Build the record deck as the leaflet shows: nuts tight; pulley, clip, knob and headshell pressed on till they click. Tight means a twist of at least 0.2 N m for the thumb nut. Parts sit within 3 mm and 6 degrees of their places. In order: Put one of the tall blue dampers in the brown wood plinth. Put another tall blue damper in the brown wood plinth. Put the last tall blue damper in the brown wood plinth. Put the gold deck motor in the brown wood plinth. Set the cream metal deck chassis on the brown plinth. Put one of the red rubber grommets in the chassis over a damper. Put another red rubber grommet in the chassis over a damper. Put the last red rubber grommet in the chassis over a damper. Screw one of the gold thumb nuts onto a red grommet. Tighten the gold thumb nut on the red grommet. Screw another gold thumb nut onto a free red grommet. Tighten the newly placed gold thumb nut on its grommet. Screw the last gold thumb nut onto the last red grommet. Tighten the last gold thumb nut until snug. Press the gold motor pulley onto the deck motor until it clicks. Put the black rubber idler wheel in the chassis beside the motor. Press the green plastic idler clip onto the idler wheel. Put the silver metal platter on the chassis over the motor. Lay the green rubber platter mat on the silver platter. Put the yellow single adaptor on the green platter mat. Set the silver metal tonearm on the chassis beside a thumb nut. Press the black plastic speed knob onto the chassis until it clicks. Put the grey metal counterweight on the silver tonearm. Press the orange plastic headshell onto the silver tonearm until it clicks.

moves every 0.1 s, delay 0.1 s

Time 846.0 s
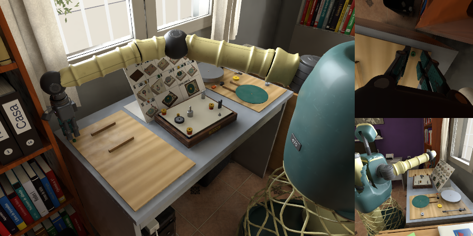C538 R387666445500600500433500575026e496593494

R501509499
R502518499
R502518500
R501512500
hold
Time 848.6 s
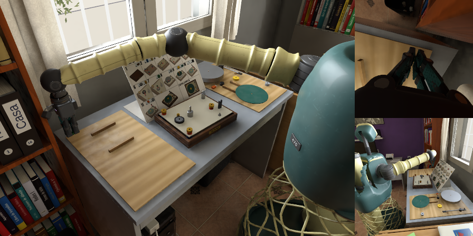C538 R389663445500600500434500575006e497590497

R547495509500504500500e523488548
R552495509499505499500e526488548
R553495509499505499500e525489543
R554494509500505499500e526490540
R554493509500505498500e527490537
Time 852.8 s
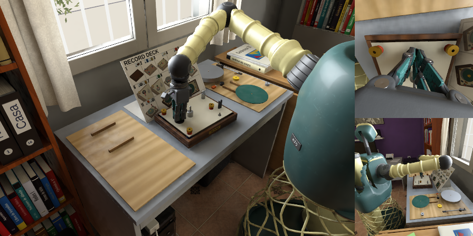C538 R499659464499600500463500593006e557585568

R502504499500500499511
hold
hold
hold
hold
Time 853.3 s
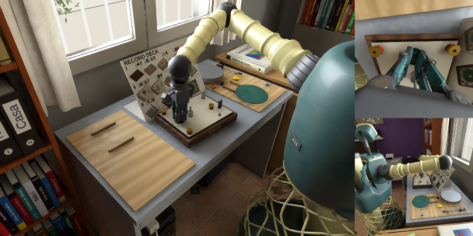C538 R499660464500600500463500593017e557585568

R500501500
R500498500e500499500
R500494500e500494500
R500488500e500488500
R500483499e500484500
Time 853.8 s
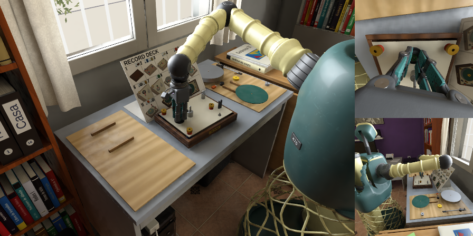C538 R499658464500600500463500593018e557584568

R500480499e500483500
R500478500e500481500
R501477500e500479500
R501477499e500477500
R500477499e500477500
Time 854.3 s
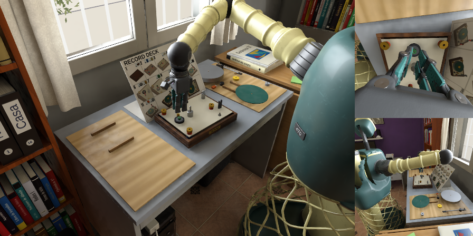C538 R499645464500600500463500593018e558571568

R500479500e500479500
R500480500e500479500
R500479499e500479500
R500480499e500481500
R500481499e500482500
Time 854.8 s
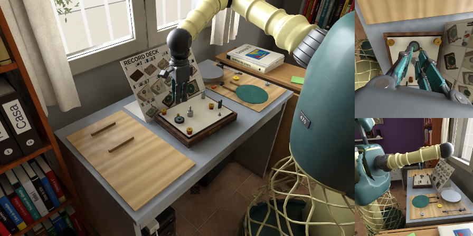C538 R499634464500600500463500593018e558561568

R500482500e500482500
R500482500e500481500
R501481499e500481500
R501481499e500482500
R500481499e500482500
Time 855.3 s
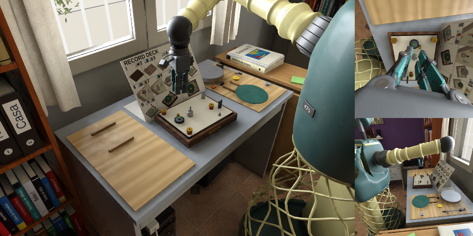C538 R499624464500600500463500593018e558551568

R500483500e500483500
R500483500e500482500
R500481499e499481500
R500479499e499480500
R500479499e500478500
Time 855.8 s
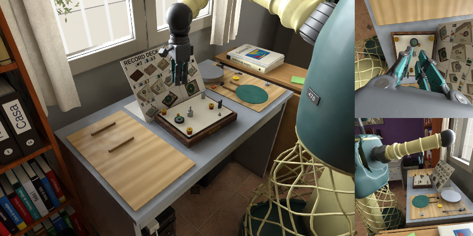C538 R499613464500600500463500593018e557539568

R501479500e500479500
R501479500e500480500
R500478499e500479500
R500480499e500480500
R500481499e500481500
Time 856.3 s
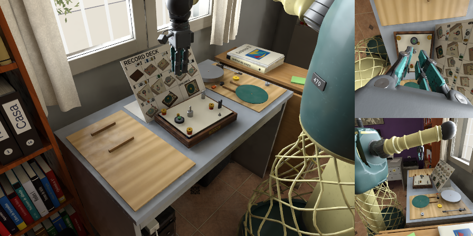C538 R499602464500600500463500593018e558529568

R500481500e500481500
R500480500e500480500
R500480499e500480500
R500482499e499482500
R500483499e499481500
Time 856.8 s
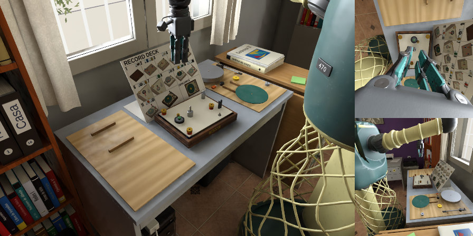C538 R499592464500600500463500593018e558519568

R501485500e499481500
R501489500e500486500
R500493499
hold
hold
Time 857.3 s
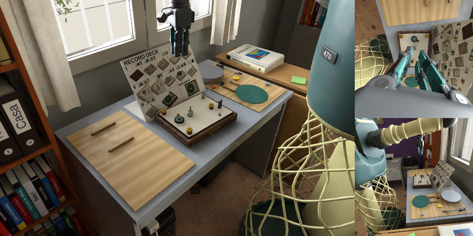C538 R499586464500600500463500593018e557511568

hold
hold
R506505505500501500532
R512512512500503500500
R519519521500506500500
R525525528500508500500
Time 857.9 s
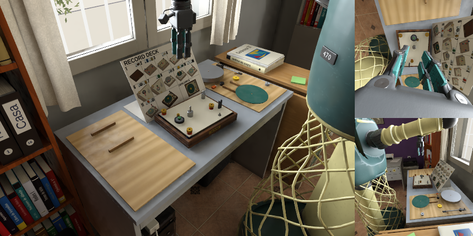C538 R501588467500600500465500594046e561513570

R528528530500509500500
R530530530501510500500
R529529530501510500500
R528527530500509500500
R528528532500509500500
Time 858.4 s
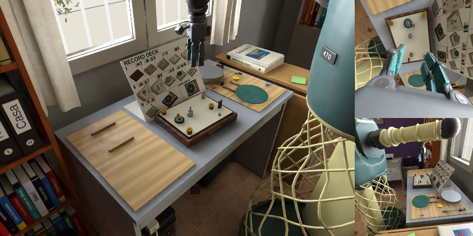C538 R518606485500600500484500599050e590531583

R529530534501509500500
R529530533501510500500e557526506
R528529531501510500500
R528529531501509500500
R527529531500509500500
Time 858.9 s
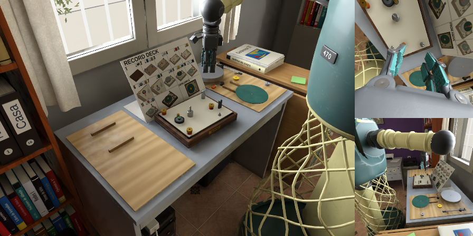C538 R534622503500600500502500600050e622546585

R528529532500509500500
R529529532501509500500
R530529532501510500500
R529528531500510500500
R528529531500509500500
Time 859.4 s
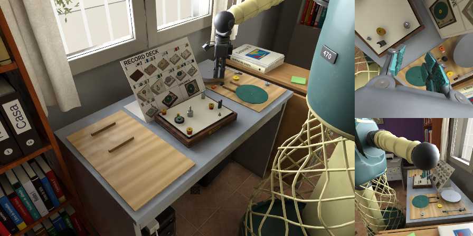C538 R548637520500600500518500598050e648553582

R528530532501509500500e542507485
R528530533501509500500e541506484
R529529532501509500500e537504484
R526529528501509500500e530502487
R521527523500507500500e522504489
